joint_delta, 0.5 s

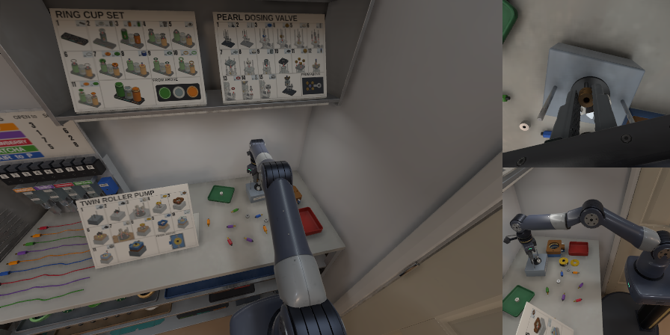R joints 4 74 25 0 81 -39, 728 -43 112, -1 0 -100, 58 -81 0, 17. Torso joints 586. Base. Camera 27 136 774, 77 -16 -62, -20 -98 0

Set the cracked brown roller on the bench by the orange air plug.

R490332726500441591493 B500500500
